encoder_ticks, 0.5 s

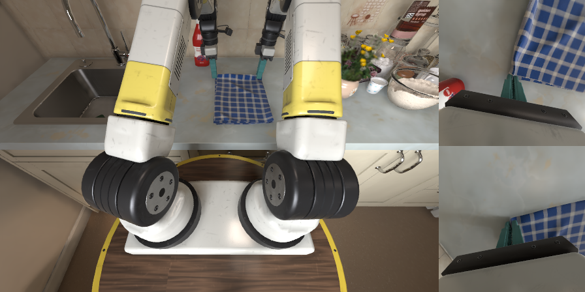R joints -4 49 -14 69 7 63 82, 729 -188 932, 0 8 -100, -100 0 0, 5. L joints -20 53 -18 66 11 64 -86, 730 25 934, -1 -9 -100, -100 0 1, 3. Head 0 52. Camera -59 0 1395, 61 0 -79, 0 -100 0
1998,2606,1884,2831,2130,2761,2977,5,1824,2651,1847,2798,2175,2772,1066,3,2049,2640

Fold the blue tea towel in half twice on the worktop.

2000,2614,1884,2813,2131,2772,2977,35,1823,2651,1847,2798,2174,2771,1066,1,2049,2639
